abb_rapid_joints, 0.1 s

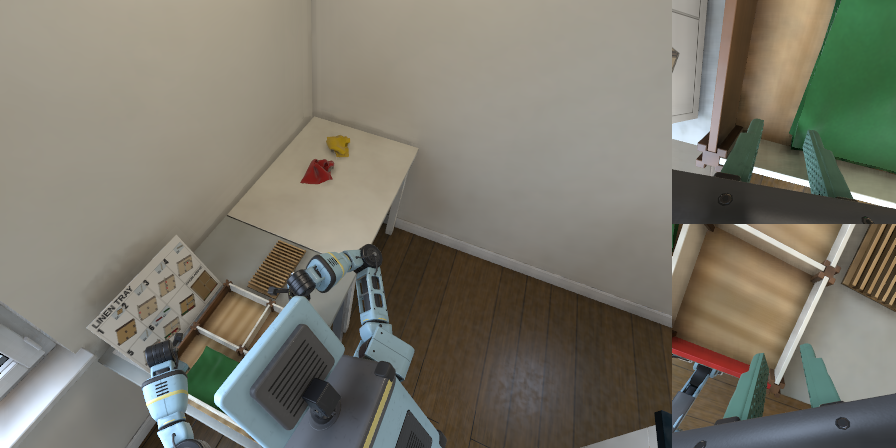R joints 140 63 -72 128 104 -105 27, 419 -279 982, 21 0 -98, 62 -77 13, 32. L joints 128 4 -83 45 -95 94 -46, 683 73 861, 6 0 -100, -100 -6 -6, 40. Torso joints 280. Base. Camera 52 219 2191, 26 -59 -77, -90 -44 4
T_ROB_R: MoveAbsJ [139.7,63.4,-72.1,127.5,103.8,-105.2,26.6], vmax, fine, tool0;
T_ROB_R: g_MoveTo 31.9;
T_ROB_L: MoveAbsJ [127.5,4.2,-83.3,44.6,-95.5,94.2,-46.3], vmax, fine, tool0;
T_ROB_L: g_MoveTo 39.8;
Set_torso [280.3];
Set_base [0.0,0.0,0.0];

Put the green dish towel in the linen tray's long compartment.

T_ROB_R: MoveAbsJ [139.7,63.4,-72.1,127.5,103.8,-105.3,26.7], vmax, fine, tool0;
T_ROB_L: MoveAbsJ [129.6,5.5,-82.7,48.8,-95.7,94.6,-43.4], vmax, fine, tool0;
T_ROB_L: g_MoveTo 44.8;
